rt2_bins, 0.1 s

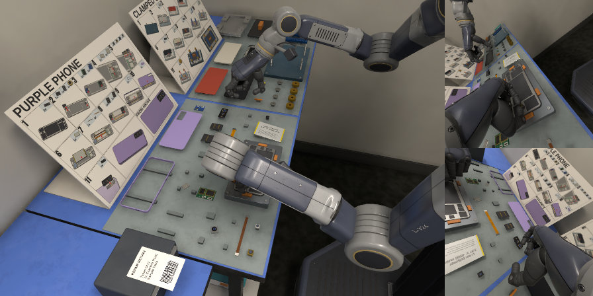R 531 -227 68, 0 0 -100, 84 55 0, 26, tips 16 18 106, 17 75 107, 6 44 75, -10 40 66, -21 39 60. L 455 61 26, -1 0 -100, -3 100 0, 0, tips 18 -35 107, 19 -54 108, 7 -44 65, -10 -42 57, -22 -41 52. Base. Camera 346 537 636, 23 -67 -71, -95 -30 -3

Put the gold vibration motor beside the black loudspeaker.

0 128 128 128 128 128 128 186 128 128 128 128 128 128 128 128 128 128 128 128 128 128 128 128 128 127 128 128 128 255 128 128 128 128 128 128 128 128 128 128 128 128 128 128 128 128 128 128
